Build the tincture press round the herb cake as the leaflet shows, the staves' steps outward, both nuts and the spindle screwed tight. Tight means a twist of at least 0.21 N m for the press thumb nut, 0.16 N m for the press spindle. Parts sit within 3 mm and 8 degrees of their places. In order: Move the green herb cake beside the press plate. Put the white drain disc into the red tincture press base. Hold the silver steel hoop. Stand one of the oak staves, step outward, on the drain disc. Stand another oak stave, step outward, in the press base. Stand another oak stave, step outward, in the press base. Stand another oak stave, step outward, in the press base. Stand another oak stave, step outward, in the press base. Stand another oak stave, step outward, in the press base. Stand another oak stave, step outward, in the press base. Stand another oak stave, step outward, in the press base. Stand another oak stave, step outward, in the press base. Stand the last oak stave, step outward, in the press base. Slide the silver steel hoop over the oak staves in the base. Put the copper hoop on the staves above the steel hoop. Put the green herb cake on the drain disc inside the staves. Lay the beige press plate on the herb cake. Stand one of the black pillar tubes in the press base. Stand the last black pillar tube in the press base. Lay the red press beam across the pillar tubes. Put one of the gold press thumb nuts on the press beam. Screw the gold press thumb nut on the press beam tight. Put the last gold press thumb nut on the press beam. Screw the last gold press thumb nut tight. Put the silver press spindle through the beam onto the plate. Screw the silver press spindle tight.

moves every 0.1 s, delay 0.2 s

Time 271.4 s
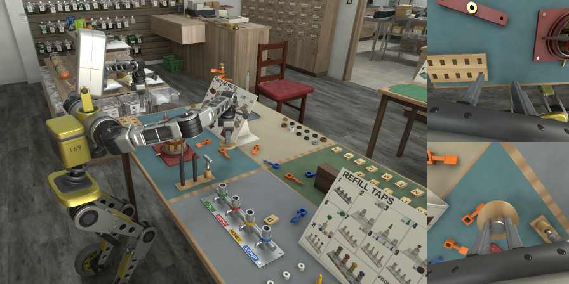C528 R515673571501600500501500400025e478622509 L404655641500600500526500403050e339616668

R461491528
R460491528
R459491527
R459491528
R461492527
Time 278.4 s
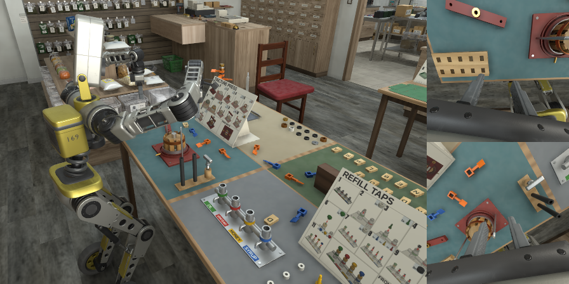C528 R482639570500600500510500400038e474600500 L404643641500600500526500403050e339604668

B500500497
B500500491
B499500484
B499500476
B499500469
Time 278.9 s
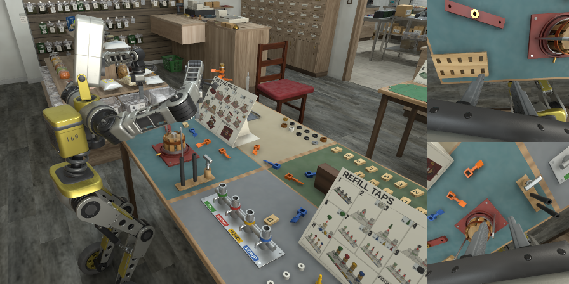C528 R482639568501600500508500400038e473600499 L405643640500600500524500403050e340604668

R500500499 B499500462
B498500456
L501500499 B498500449
B498500443
B498500437
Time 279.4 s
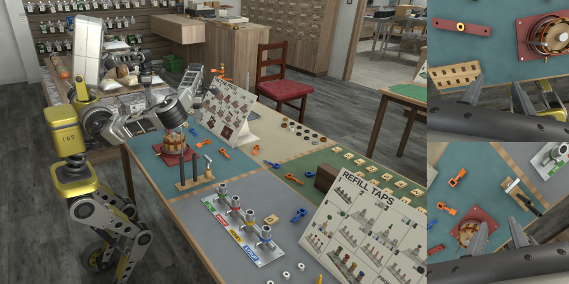C528 R483639551501600500495500400038e466600485 L417643633500600500511500401050e354604669

B498500433
R500500499 B497500429
B497500425
B497501421
B497501418
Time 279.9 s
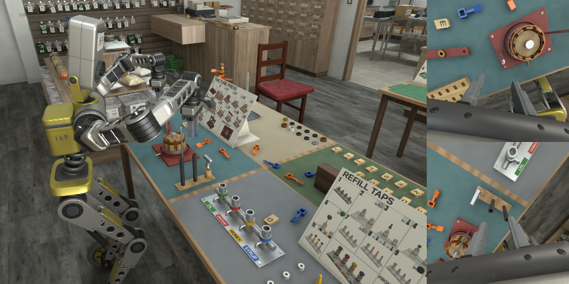C528 R479639520501600500471500404038e447600461 L435643616500600500487500401050e382604666

L500500500 B497500416
B497500415
B497500414
B497500414
B497500414
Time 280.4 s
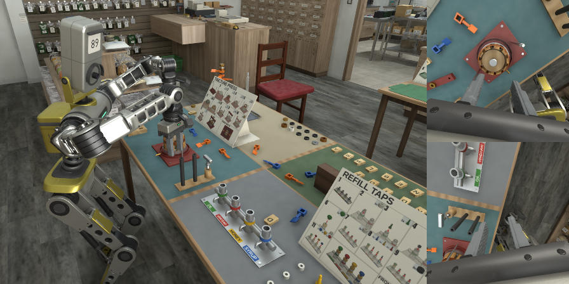C528 R464639484501600500443500418038e416600438 L451643589500600500457500410050e416604654

B497501416
B497501418
B497500420
B498500423
B498500427
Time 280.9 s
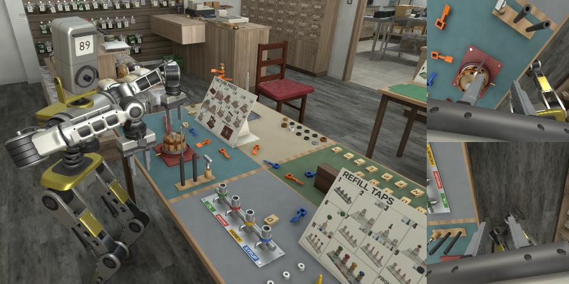C528 R438639455501600500420500439038e378600426 L458643558500600500432500427050e445604630

B498500432
B497500436
B498500442
B498500447
B498500454
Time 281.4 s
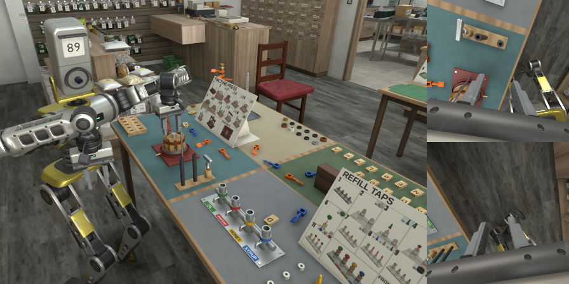C528 R411639437500600500408500462038e345600424 L457643532500600500415500447050e463604604

L500500501 B498500460
B499500467
R501500501 B500500474
B500500482
R502500501 L501500501 B499500489
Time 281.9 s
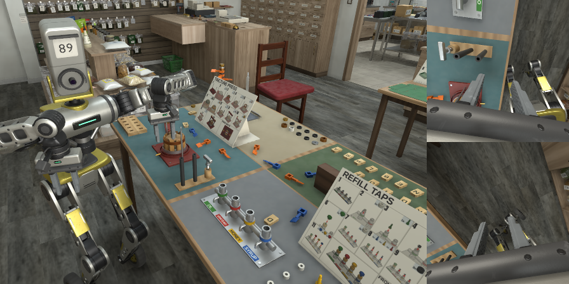C528 R393639430500600500403500476038e324600428 L452643518500600500408500461050e470604587

R501500500 B498500496
B491500500
B480500501
B466500500
R498498502500500500500 B455500500
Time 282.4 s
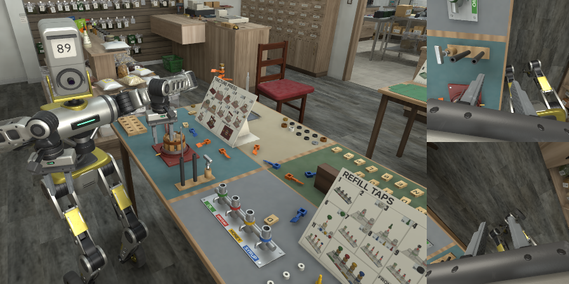C528 R389639431500600500402500479038e319600430 L451643517500600500407500463050e470604584

B446500500
B439500500
B435500500
B435500500
B438500500
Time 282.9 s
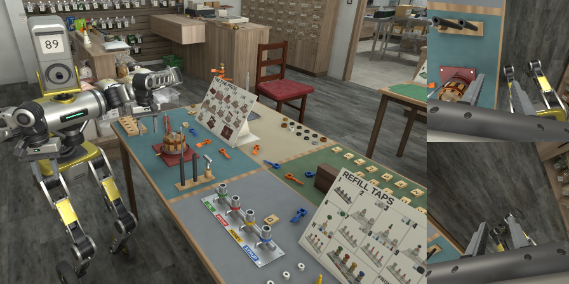C528 R369639449500600500402500479038e302600447 L431643535500600500407500463050e452604600

B443500500
B451500500
B460500500
B472500500
R501501499 B485500500
